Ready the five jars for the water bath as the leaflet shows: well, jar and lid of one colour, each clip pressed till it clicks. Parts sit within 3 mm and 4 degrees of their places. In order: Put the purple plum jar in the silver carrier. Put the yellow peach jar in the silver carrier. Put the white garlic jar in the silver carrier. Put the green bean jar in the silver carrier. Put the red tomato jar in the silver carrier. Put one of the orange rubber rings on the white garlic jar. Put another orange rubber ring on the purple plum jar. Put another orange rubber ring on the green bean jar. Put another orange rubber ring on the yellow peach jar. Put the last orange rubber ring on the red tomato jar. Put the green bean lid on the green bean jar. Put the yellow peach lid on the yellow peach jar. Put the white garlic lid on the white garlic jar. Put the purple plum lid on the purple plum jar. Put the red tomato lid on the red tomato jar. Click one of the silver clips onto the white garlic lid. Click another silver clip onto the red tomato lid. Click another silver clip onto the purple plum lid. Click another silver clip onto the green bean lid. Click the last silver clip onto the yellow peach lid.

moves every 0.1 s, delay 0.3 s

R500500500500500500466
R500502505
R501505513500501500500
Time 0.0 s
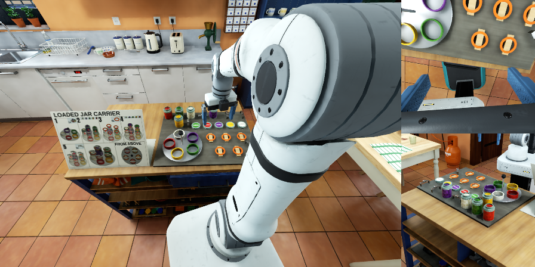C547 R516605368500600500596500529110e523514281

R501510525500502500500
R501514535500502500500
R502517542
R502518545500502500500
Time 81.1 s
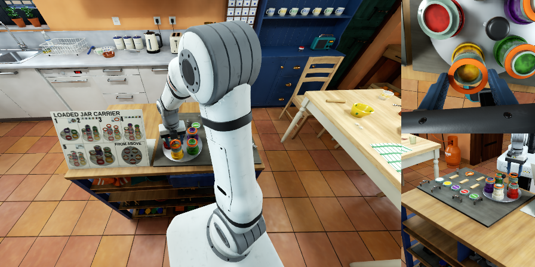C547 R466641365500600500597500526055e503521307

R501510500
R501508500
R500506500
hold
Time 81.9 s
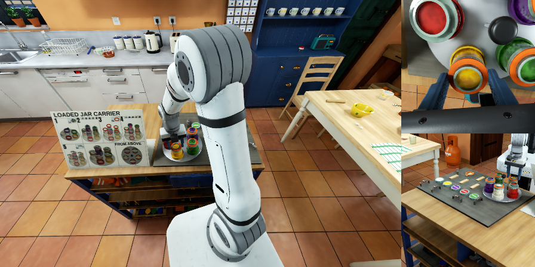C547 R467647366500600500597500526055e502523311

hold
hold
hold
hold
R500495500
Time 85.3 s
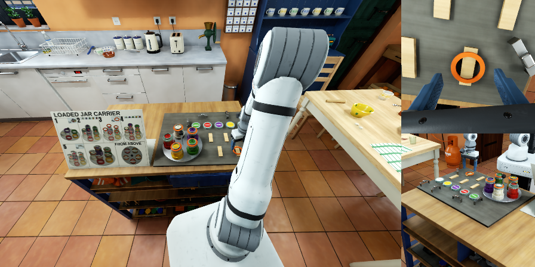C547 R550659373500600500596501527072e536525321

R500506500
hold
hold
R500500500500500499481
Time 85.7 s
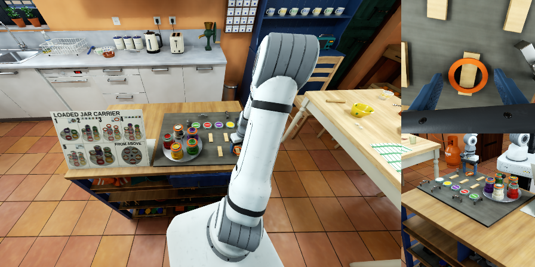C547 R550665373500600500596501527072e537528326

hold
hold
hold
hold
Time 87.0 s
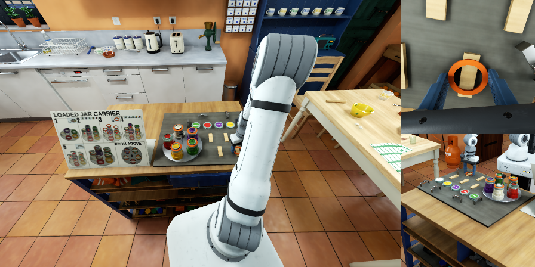C547 R550666373500600500596500527055e537528326

R485470501
R482476502
R483486502
R490495502
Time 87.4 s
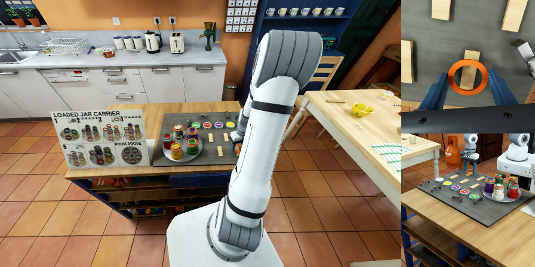C547 R549660373500600500596500527055e535526322

R496499501500500501500
hold
hold
R491496500
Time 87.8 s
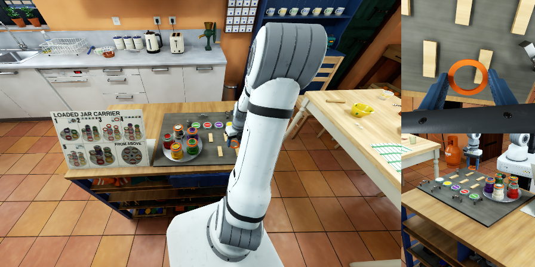C547 R542653374501600500596499527055e531523316

R480493502
R467489503
R459486504
R452483505
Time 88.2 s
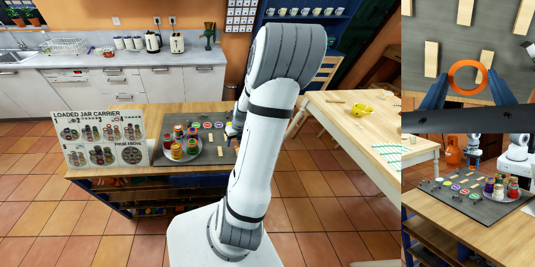C547 R541652374500600500596500527055e530522316

R447482505
R444481505
R444481505
R445481505
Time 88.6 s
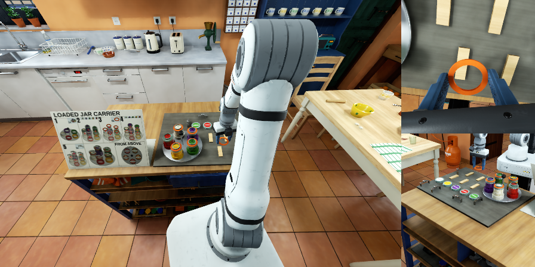C547 R525647376500600500596500527055e524521312

R445481505
R444481505500499501500
R444482506
R444483506
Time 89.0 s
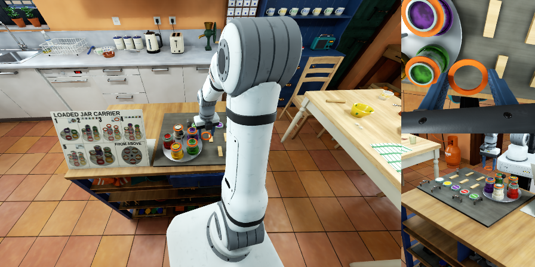C547 R502639378501600500596499527055e516520309

R444485505
R443493505
R445503505
R457517505
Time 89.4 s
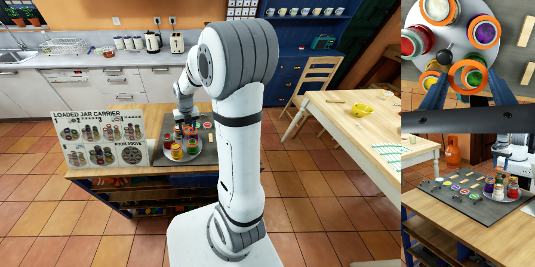C547 R479631380500600500596500528055e509521310

R471527503
R486528501
R495522500
R499511500
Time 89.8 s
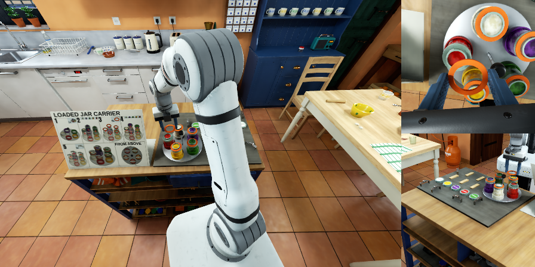C547 R457632382501600500596499528055e499525315

R500503500
hold
hold
R501505500
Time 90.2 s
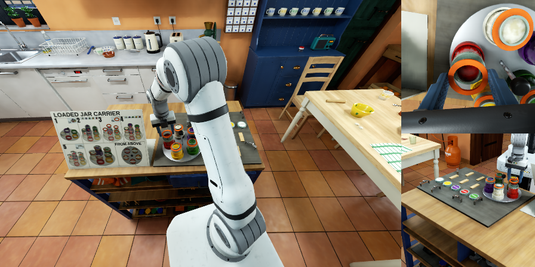C547 R453641383500600500596500528055e494529320

R500510500
R500512500
R500510500
R500507500
R500506500
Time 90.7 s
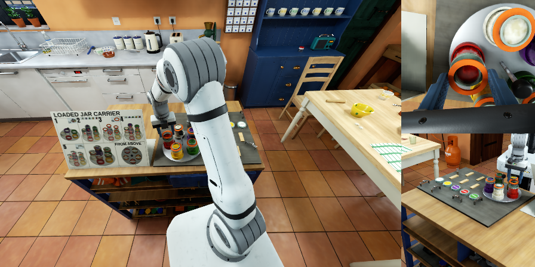C547 R453643383500600500596500528055e494529321

hold
hold
hold
R500500500500500500511
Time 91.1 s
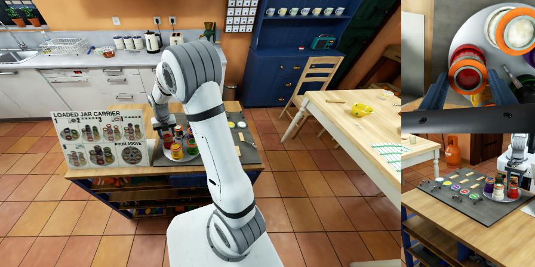C547 R453647383500600500596500528055e493530322

hold
hold
hold
hold
hold
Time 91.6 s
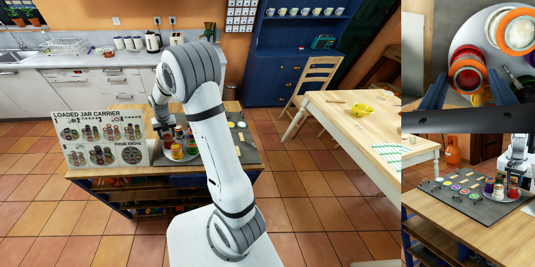C547 R453647383500600500596500528061e493531322

R500495500500498500500
R500487500500495500500
R500475500500492500509
R501463500500492500500
R505456504500492500500
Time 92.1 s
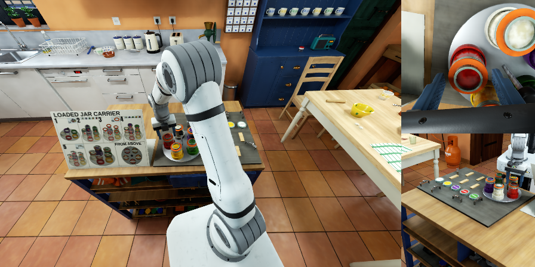C547 R453646383500600500596500530066e493530322

R512455512500492500500
R520467523500492500500
R529490534500492500500
R534511539500492499500
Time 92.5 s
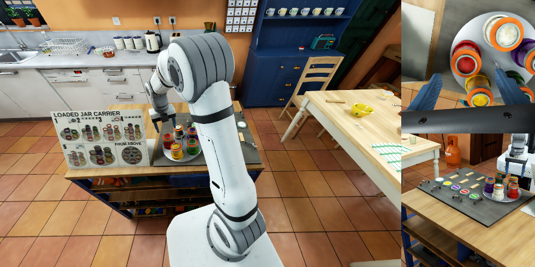C547 R454630384500600500591500541075e497526317

R535523539500492499500
R533528537500492500500
R533530536500492500500
R532532536501492500500
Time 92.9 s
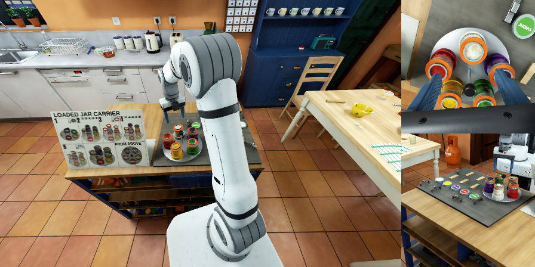C547 R466628398500600500586500551075e501527321

R532533536501492500500
R529532532501492499500
R525531527501492499500
R517527519500491500500
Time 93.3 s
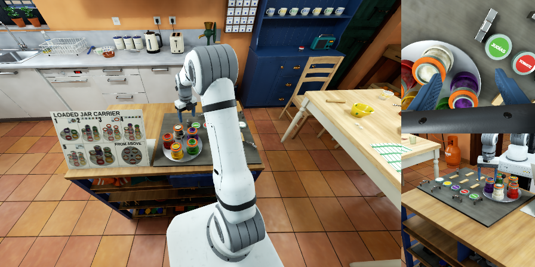C547 R480640413499600500579501561075e504535335

R510522511500492500500
R505514506501494500500
hold
R500501500
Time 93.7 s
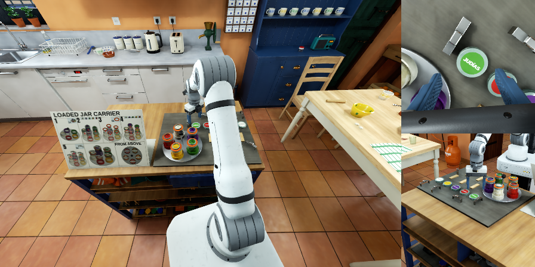C547 R489653423500600499571501570075e507544346

hold
hold
R500508499
R500517499
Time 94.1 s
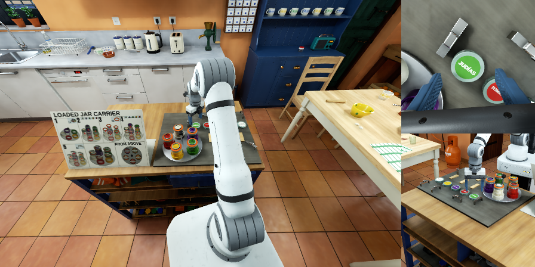C547 R490655424500600500568500573075e507546348

R500522499
R500521500
R500516499
R500511499
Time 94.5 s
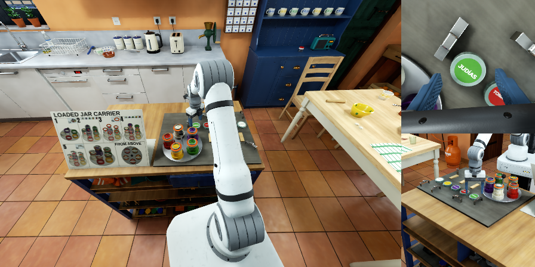C547 R490660424500600500568500573075e507548350

R500505500
hold
R500500500
R500500500500499500476
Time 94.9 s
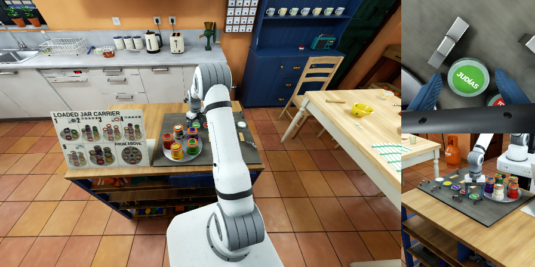C547 R490666424500600500568500573075e506551352

hold
R500500500500500500500
hold
hold
hold
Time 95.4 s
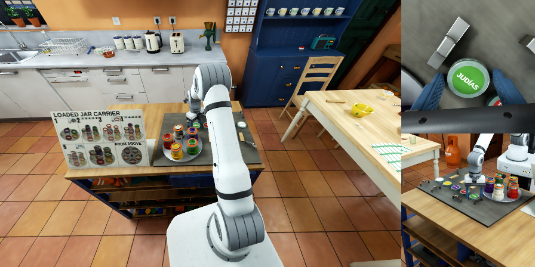C547 R490666424500600500568500574064e506551352

R500500500500500500493
R500500500500500500504
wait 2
R500496500
R500488500
R500477499
R500465498
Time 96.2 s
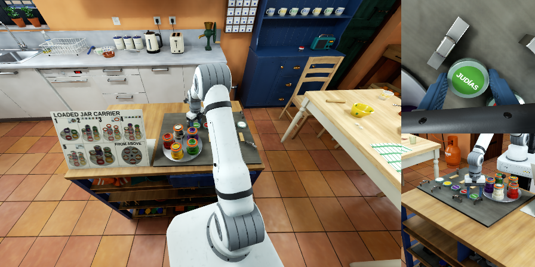C547 R490666424500600500568500573057e506551353

R500464495
R499472493
R499485493
R500494496
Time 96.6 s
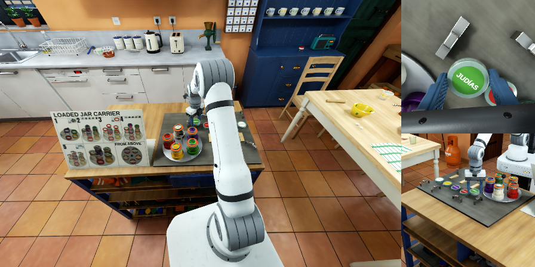C547 R490656424500600500568500573057e507547349

hold
hold
hold
R499490497
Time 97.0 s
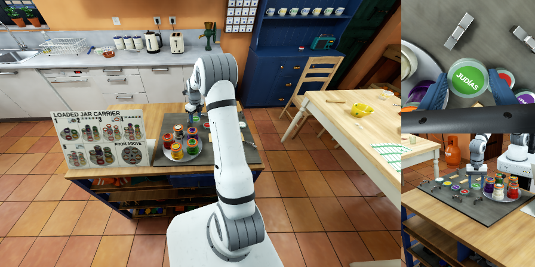C547 R490650421500600500568500573057e507543345

R499481492
R498476479
R497477466
R496482458
R496488454
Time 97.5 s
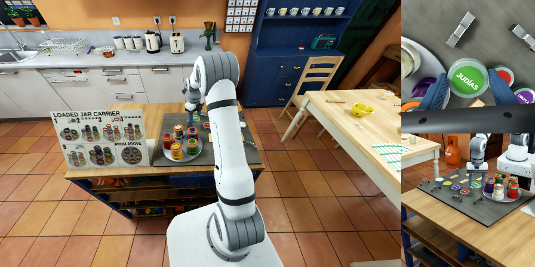C547 R489647420500600500568500573057e508541342

R496493453
R496496453
R497498455
R497499458
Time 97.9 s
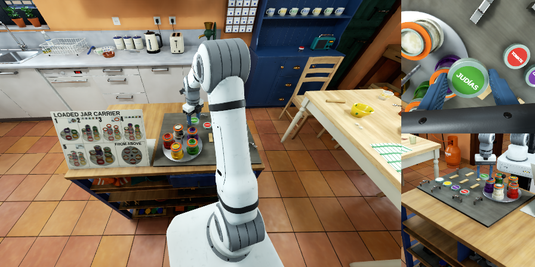C547 R488639404500600501568500573057e509530329

R497499467
R498499477
R499499489
hold
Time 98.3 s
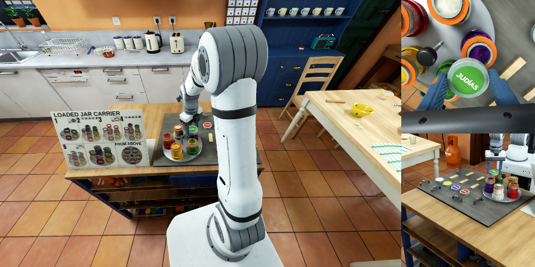C547 R487638385500600501568500573057e510523316

hold
hold
R501502492
R502505485
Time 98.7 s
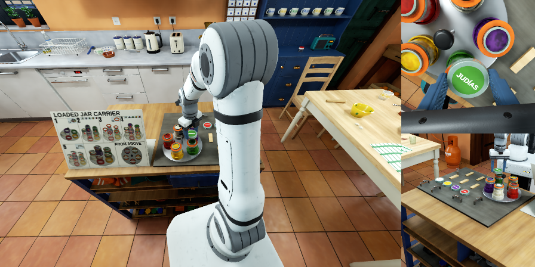C547 R486638379500600500568500573057e510521311

R502508484
R501511489
R500511494
R500510498
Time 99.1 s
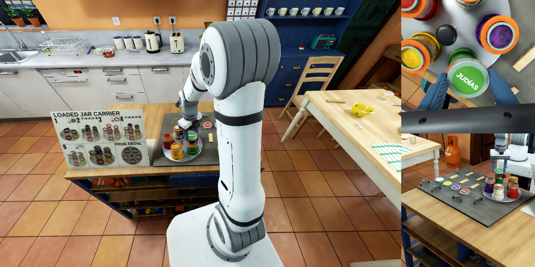C547 R486639376500600500568500573057e511521310

R501508499
R501506500
R500503500
hold
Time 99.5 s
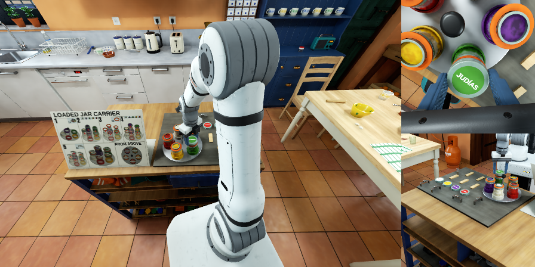C547 R487644373500600500568500573057e510521310

hold
R500500500500500500514
R500500500500500500511
hold
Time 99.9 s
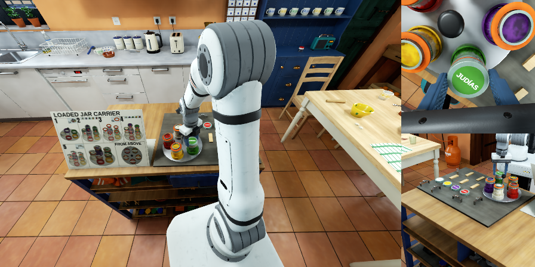C547 R487645373500600500568500573057e510521311

hold
R500495500
R501487500
R507481506500500500507
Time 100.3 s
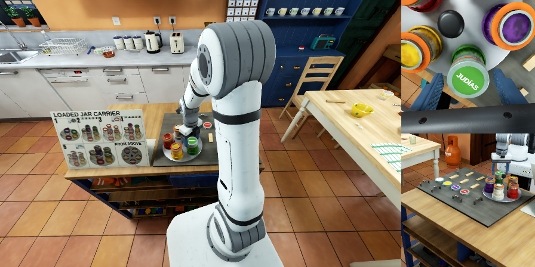C547 R487645373500600500568500573068e510521312

R519481516
R530489527
R538500534
R542508537
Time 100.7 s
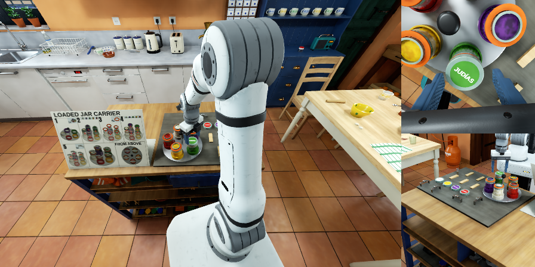C547 R489640375500600500568500573068e511520309

R543512537
R543514537
R542516537
R542516538
